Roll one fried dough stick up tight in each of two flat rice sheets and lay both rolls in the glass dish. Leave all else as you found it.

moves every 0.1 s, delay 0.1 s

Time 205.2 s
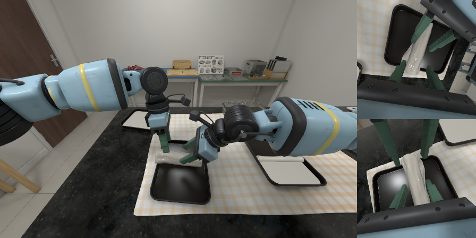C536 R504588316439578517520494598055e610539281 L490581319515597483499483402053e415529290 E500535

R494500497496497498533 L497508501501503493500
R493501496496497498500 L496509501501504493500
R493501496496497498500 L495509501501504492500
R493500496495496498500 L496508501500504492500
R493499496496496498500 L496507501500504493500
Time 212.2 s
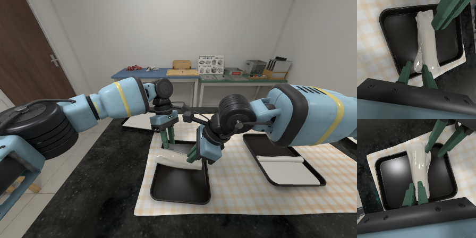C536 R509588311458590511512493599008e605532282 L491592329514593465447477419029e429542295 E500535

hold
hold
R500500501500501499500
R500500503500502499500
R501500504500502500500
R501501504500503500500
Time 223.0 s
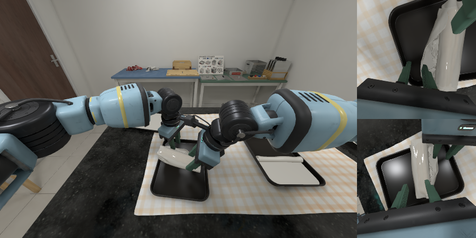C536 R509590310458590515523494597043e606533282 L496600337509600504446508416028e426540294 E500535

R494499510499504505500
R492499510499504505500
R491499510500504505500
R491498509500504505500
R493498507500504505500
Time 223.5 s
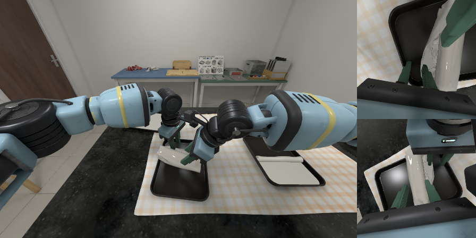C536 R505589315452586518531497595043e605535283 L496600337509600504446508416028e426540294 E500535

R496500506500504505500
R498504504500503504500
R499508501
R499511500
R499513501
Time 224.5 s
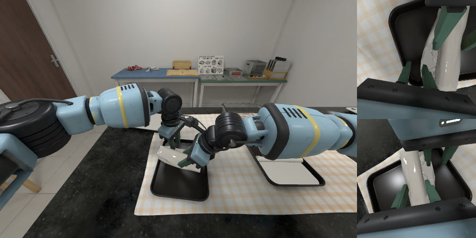C536 R503597317447582520536500593043e605541284 L496600337509600504446508416028e426540294 E500535

R500502500
hold
hold
R500501501499501500497
R500501501499501500508
R500500500500500500497
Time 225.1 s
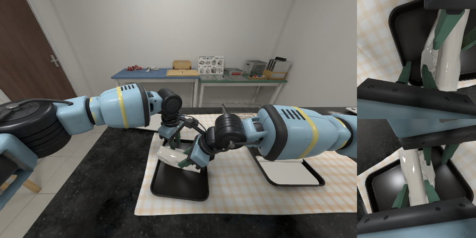C536 R503598317447583520537500593040e605541284 L496600337509599504446509416028e426540294 E500535

R500500500
hold
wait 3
R500499500502500499500
R499496499504500499500
R499495498505500498500
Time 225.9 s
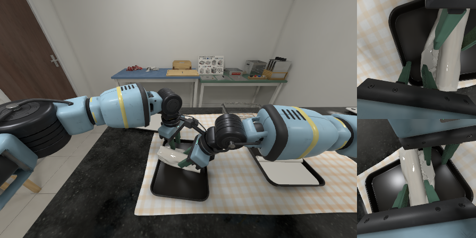C536 R503597317448583521536499593039e605541284 L496600337509599504446509416028e426540294 E500535

R499495499506500498500
R499494499507500497500
R500494498508500497500
R500495497509500497500
R500495497509499496500e496491501
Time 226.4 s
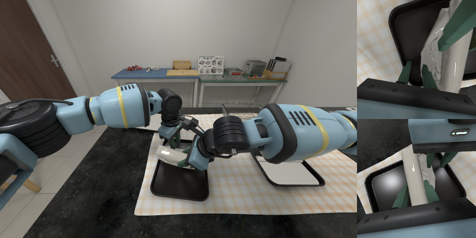C536 R503594315451582531536486592039e604538284 L496600337509599504446509416028e426540294 E500535

R499495496510499496500
R499496496511498496500
R500497496511498496500
R500497497512498496500
R499497497512497496500
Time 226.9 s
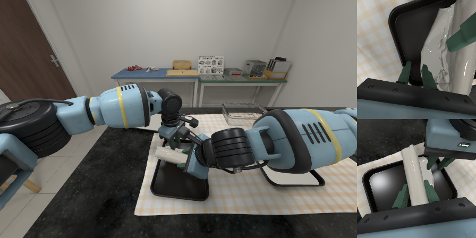C536 R503592313456577546532465588039e602535285 L496600337509600504446508416028e426540294 E500535

R498497497511497496500e494496503
R499498497510497497500
R500498497510497497500
R500500497509497497500
R500498498509498497500
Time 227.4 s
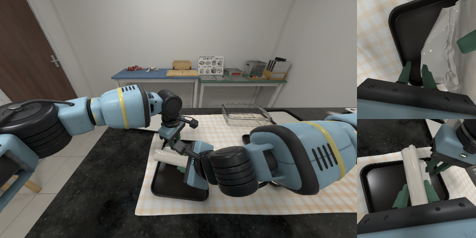C536 R502592312458569559524446580039e600536286 L496601337509599504446509416029e426541295 E500535

R500499498
R500500499502499500500
hold
hold
L500503501
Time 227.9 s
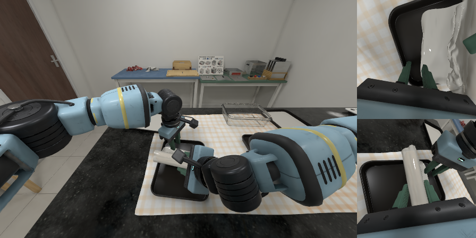C536 R502591311458564564521438576039e599536287 L496601337509599504446509416029e426541295 E500535

L500501501500500500512
L500492500
L499483500500500500515
L498481501499499500500
L497485501497498500500
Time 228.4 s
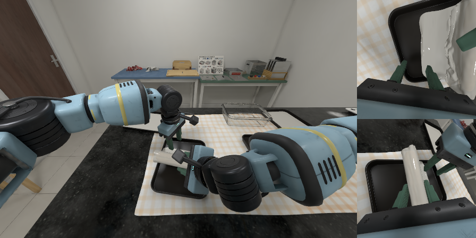C536 R502591311458565564521438576039e599536286 L496596337509600504446508416050e426539294 E500535

L497490499494497501500
L497492498492495501500
L498492495490494501500
R501500500500499500500 L498492493488494502500
R502500499500498500500 L498493493488493502500
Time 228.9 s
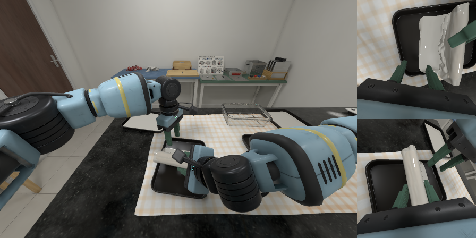C536 R502591311458565564521438576039e599536287 L495591336507599490453495412050e429538294 E500535

R503499499500497500500 L498493493487493502500
R503499499500497500500 L498493491486493503500
R503500499500498500500 L498494489486492503500e511500500
R503500499500497500500 L498495488486492502500
R503499500500497500500 L497495489486492502500
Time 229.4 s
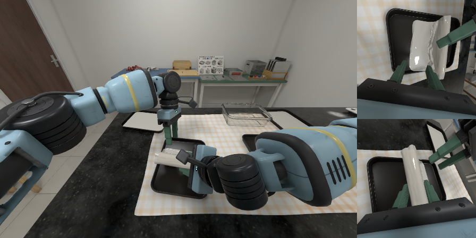C536 R504591310455565562517438577039e602536285 L493586330506594467467470410050e435538295 E500535

R503498501500497500500 L498495488486492503500
R503499500500497500500 L499496488487493503500
R504499500500497500500 L500496488488493502500
R504499499500497500500 L501497488488493502500
R503499500500497500500 L501497488489494502500
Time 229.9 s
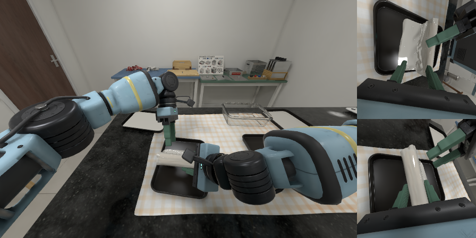C536 R506590311452565559512438578039e606535282 L493584324509583446481448417050e439541295 E500535

R503500500500498500500 L500497489490495501500
R502500500500498500500 L500497490491495501500
R502500500500498500500 L500498490491495502500
R503500501500498500500 L500498490492496501500e497502500
R503500500500498500500 L500499491493496501500
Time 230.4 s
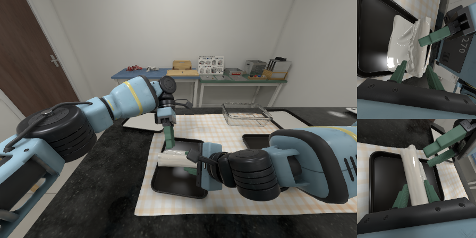C536 R507590311449565557509438578039e609535280 L493582318513573432491433426050e439545295 E500535

L500499495
L500501498
R500499500
hold
hold
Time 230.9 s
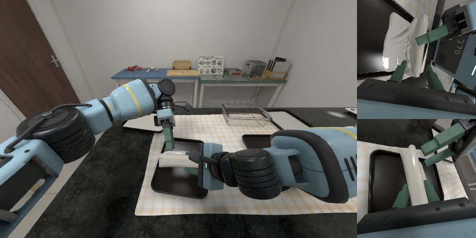C536 R508591311449565556508438578039e610536280 L493583317514570430493430429050e437546295 E500535

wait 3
L500501498499500500497
L501502496499500500496
L501503494
L501503493
L502504493
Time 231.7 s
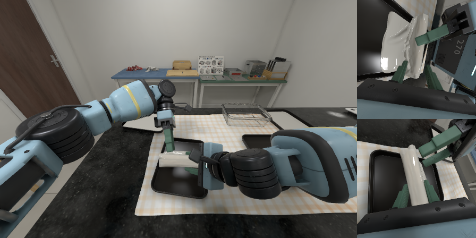C536 R508591311449565556508438578039e610536280 L493584315514569429493429430046e436546295 E500535

L502505493
L501507493
L501507493
L501506494
L501505494
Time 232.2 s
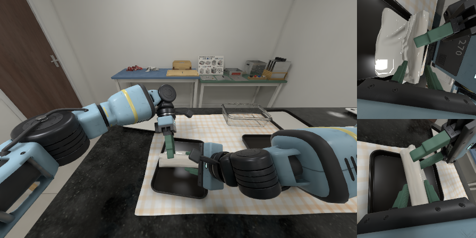C536 R508591311449565556508438578039e610536280 L494587311514569429493429430046e433548295 E500535

L500505495
L500504496
L500502498
hold
hold
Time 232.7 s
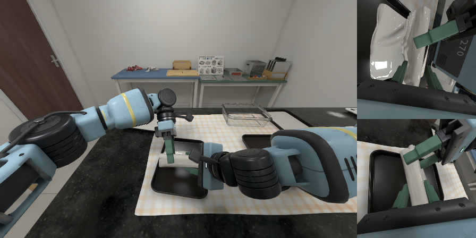C536 R508591311449565556508438578039e610536280 L494589309514569429493429430046e431550295 E500535

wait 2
L500500499500500500497
hold
L500500500500499500497
hold
L500500500500500500497
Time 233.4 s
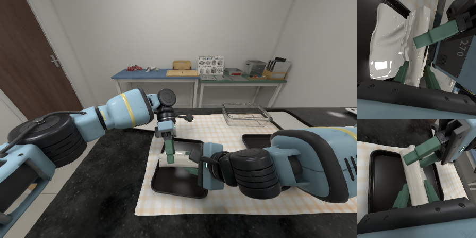C536 R508591311449565556508438578039e610536280 L494589309515569429494429430040e430550295 E500535

hold
L500500500500500500497
hold
L500500500500500500497
hold
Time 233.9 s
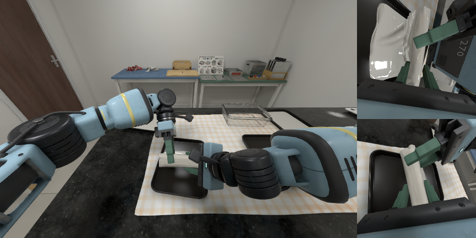C536 R508591311449565556508438578039e610536280 L494589309515569429494429430031e430550295 E500535

L500500500500500500497
hold
L500500500500500500497
hold
hold
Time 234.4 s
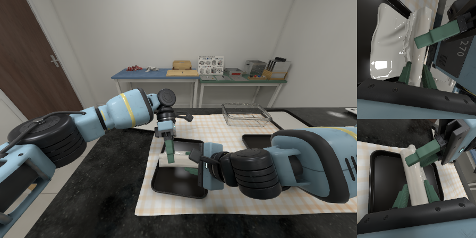C536 R508590311448565556508438578039e611536280 L494589309515569429494429429027e430550295 E500535

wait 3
R500500500500500500511
hold
L500499500500501500497
hold
R502498498499500500500
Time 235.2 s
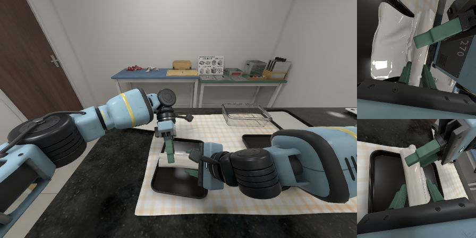C536 R508591311449565556508438578050e611536280 L494589309514569429494429429026e430550295 E500535

R507493493498500499500
R510490491497501498500
R510491493495503496500e502481494
R510493496493504495500
R510494497492504494500 L500500500
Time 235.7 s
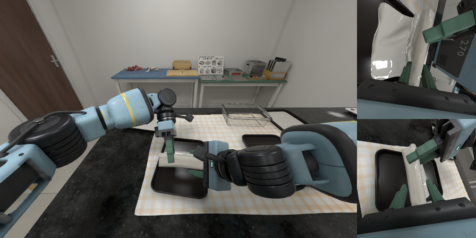C536 R511587308452569554508442581050e612530277 L494589309514569429493429429026e430550295 E500535

R510494498492504494500
R509495498491504493500
R507497498490504494500
R505498499489503495500
R503499499488502497500e495491500
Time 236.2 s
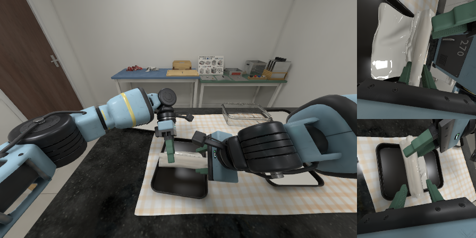C536 R516584307464582545508455589050e611522275 L494589309514569429493430429026e431549295 E500535

R502499499486501499500
R501498501484500501500
R501499503483500502500
R500499504483500502500
R500500504483500501500
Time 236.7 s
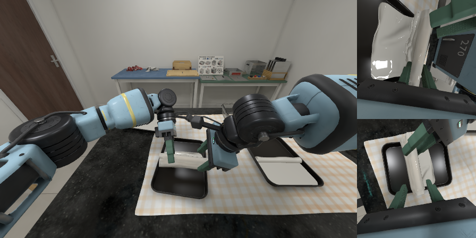C536 R517584307466592521509481598050e610522276 L494589309514569429493429429026e431550295 E500535

R500499504483500501500
R500499504483500502500
R500499504483500502500
R500499504483500502500e490508509
R500499503484500502500
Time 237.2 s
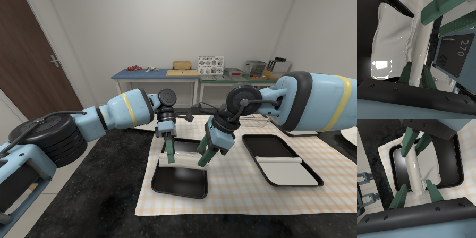C536 R517583309463592491509514599050e606528280 L494589309514569429493430429026e431550295 E500535

R500500502484500501500
R500501502485500501500
R500502502486500501500
R501502502486500501500
R500501502487500502500
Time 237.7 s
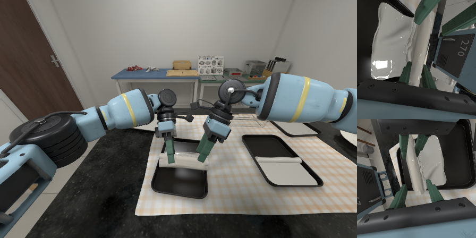C536 R517583311461585464509542590050e601533285 L494590309514569429493429429026e431550295 E500535

R500501502489500501500
R500502502489500501500
R500502502490500501500
R500502502491500501500
R500501501491500501500
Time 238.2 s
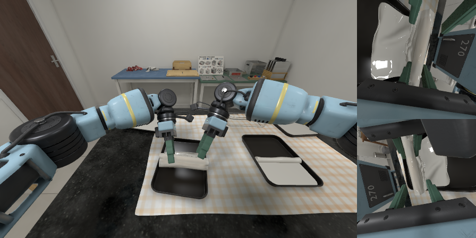C536 R518584312459574447507561579050e596539289 L494590309514569429493430429026e431550295 E500535

R500502501491500501500
R500501501493500501500
R500501501497500500500
hold
hold
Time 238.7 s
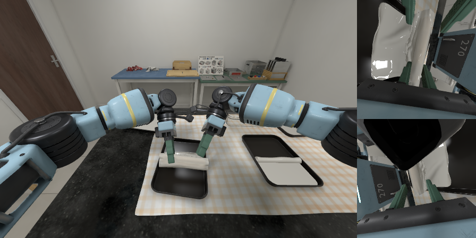C536 R517585312458566437506571570050e592543290 L494590309514569429493429429026e431550295 E500535

hold
R499501499500500500497
R499503498500500500496
R498504496
R498504496500500499497
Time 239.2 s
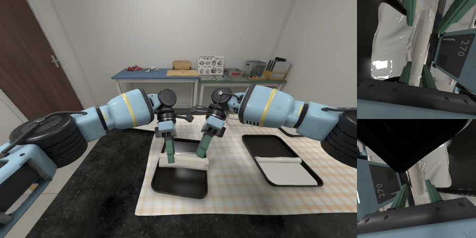C536 R517586312458566437507571570046e592543290 L494590309514569429493429429026e431550295 E500535

R497505496
R496506495500500500497
R496506495
R496505495e500498500
R497505495
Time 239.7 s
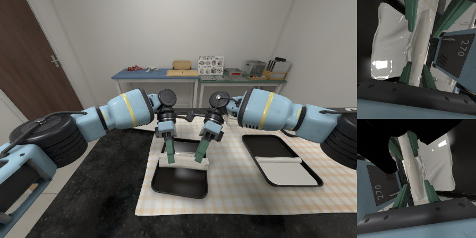C536 R515588309458566438507571570040e593544290 L494590309514569429493429429026e431550295 E500535

R497504495
R498504496
R498503497500500500503
hold
R499500499500500500497
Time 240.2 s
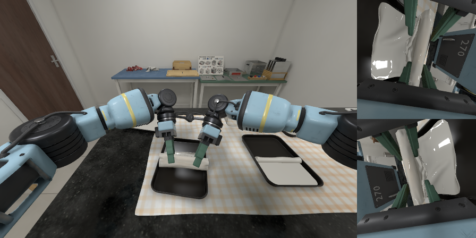C536 R514590307458566437507571570043e593544290 L494589309514569429493429429026e431550295 E500535

hold
R500500500
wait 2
R500500500500500500497
hold
R500500500500500500497
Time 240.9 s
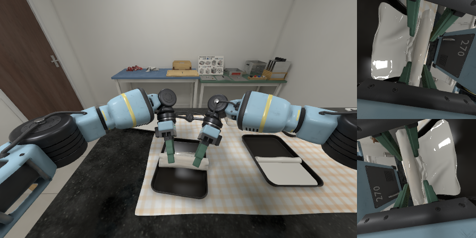C536 R514590307458566438507571570036e593544290 L494589309514569429493429429026e431550295 E500535

hold
R500500500500500500497
hold
R500500500500500500497
hold
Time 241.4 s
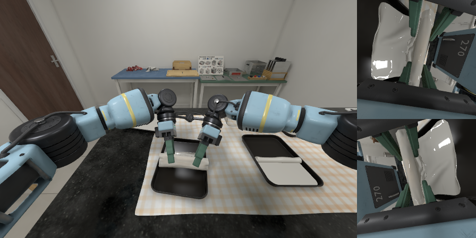C536 R514590307458566438507571570030e593544290 L494589309514569429493429429026e431550295 E500535

R500500500500500500497
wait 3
R500501498 L500501497
R500501497 L499502495
R499501496 L499502495
R499502495 L500501495
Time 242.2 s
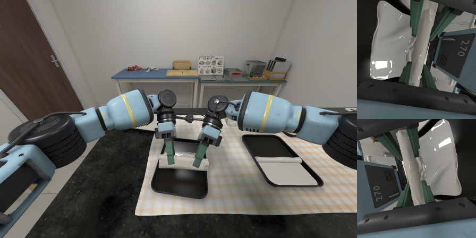C536 R514591306458566437507571570028e593544290 L494590308514569429494430429026e430550295 E500535

R500502494 L500502495
R499502494 L500502494
R499503494 L499502494
R499503494 L499502494
R499503495 L498503494
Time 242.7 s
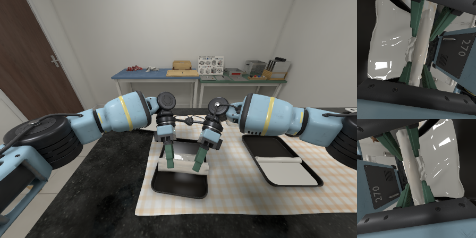C536 R513592303459566438507571570028e595545289 L494591305514569429493430429026e427551295 E500535

R499503495 L498503494e493499499
R499503494 L498503494499500499500
R499503495 L498503495
R499503495499500500500 L499504495499500500500
R499504496 L499505495
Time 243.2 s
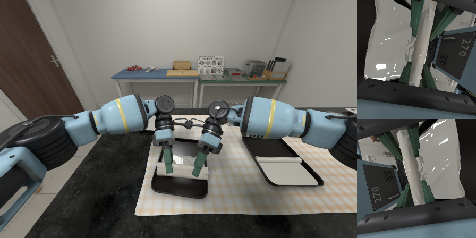C536 R512593300458566438507571570028e596545289 L493592302514569429493429430026e424551294 E500535

R499504497499500500500 L500505497499500500500
R499504498 L500504499
R500504500 L501504500
R500504501 L501504500
hold
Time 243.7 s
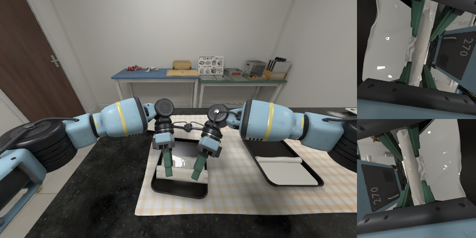C536 R512595299459565437507572569028e596547289 L493595301514568428493428431026e424553294 E500535

hold
L500500500
hold
R500500500500500500512
R500498499
R501498498500500500512
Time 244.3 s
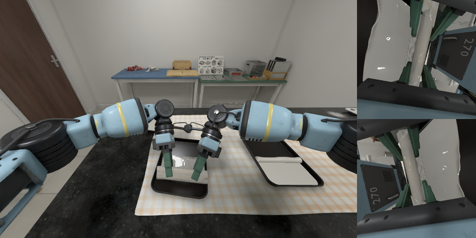C536 R512596299458565437507572569036e596547289 L493596301514568428493428431026e424553294 E500535

R502497501
R504498505
R504496506502500500500
R503495504504500500500
R503494504509500499500
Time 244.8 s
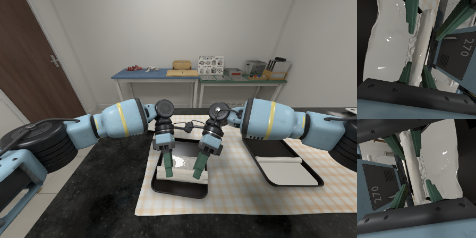C536 R513594300458566437507571570048e597546289 L493596301514568428493428431026e424553294 E500535

R504494504514501498500e510481494
R504495504517501499500
R503496504518500499500
R501495504517500498500
R500496502517500498500
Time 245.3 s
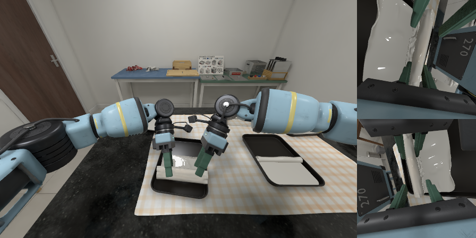C536 R515590302459580456508551586048e602537285 L493595300514568428493428431026e424553294 E500535

R501497499517500499500
R501498496517500499500
R501499496517500498500e507482491
R501499497517500498500
R500500497517500498500
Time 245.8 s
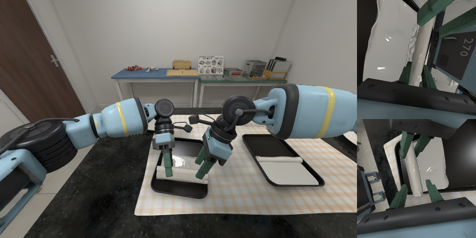C536 R515589302462591484509521597048e606529281 L493595301514568428493428431026e424553294 E500535

R500501497517501498500
R500501498517500498500
R499502497517500498500
R499502497516500498500e497486496
R500502497516500498500
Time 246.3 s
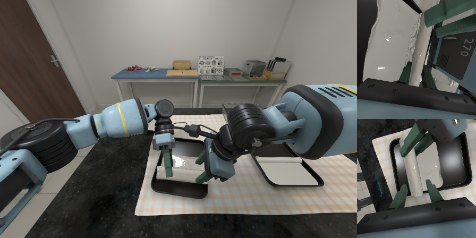C536 R515590300465593515510488599048e608522277 L493595301514568428493428431026e424553294 E500535

R500502498517500498500
R499502499517500499500
R498502500514500499500
R498503501511500499500
R498505503508500499500
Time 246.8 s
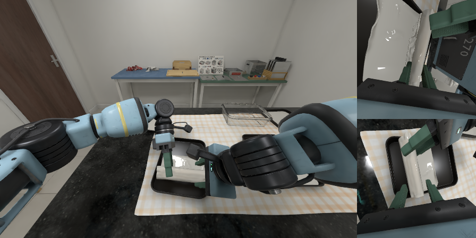C536 R515591299468585542509459591048e605518278 L493595301514568428493428431026e424553294 E500535

R498507503506500499500e492503506
R498509505506500499500
R498509506505500500500
R498506503503500500500
hold
